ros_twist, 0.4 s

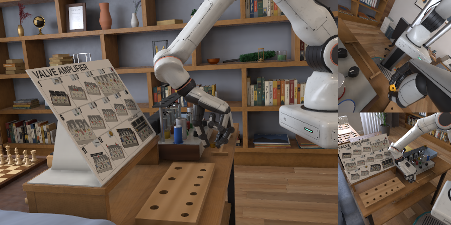R 455 -10 858, 0 0 -100, -100 1 0, 16, tips 21 47 177, 35 85 178, 8 83 178, -14 61 79, -31 60 72. Base. Camera 700 1028 1178, -10 -98 -20, -99 12 -6

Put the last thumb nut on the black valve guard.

twist: {linear: {x: 0.005, y: -0.006, z: 0.150}, angular: {x: 0.01, y: 0.00, z: 0.67}}
gripper: {position: 0.001}
thumb: {thumb_x: 0.001, thumb_y: 0.013, thumb_z: -0.007}
index: {index_x: -0.003, index_y: -0.007, index_z: -0.003}
middle: {middle_x: 0.000, middle_y: -0.006, middle_z: -0.003}
ring: {ring_x: 0.000, ring_y: 0.000, ring_z: 0.000}
little: {little_x: 0.000, little_y: 0.000, little_z: 0.000}
cmd_vel: {linear: {x: 0.000, y: 0.000}, angular: {z: 0.000}}
